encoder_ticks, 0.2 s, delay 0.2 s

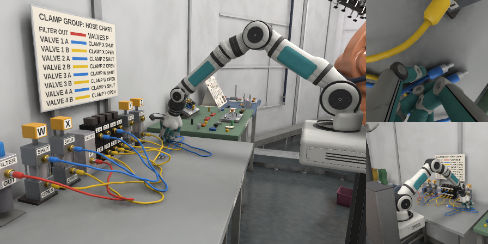R joints 4 48 83 -15 29 108, 767 -75 18, 35 -15 -93, -19 -98 8, 24, tips 0 -16 147, -20 6 93, 17 23 147, -8 13 146, 12 4 124. Torso joints 670. Base. Camera 160 1069 393, 40 -89 -22, -91 -41 1
2089,2591,2993,1880,2377,3280,24,0,-16,147,-20,6,93,17,23,147,-8,13,146,12,4,124,670,0,0,2048

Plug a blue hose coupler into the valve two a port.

2089,2595,2991,1882,2373,3278,25,0,-16,147,-20,6,93,17,23,147,-10,14,147,13,5,122,670,0,0,2048
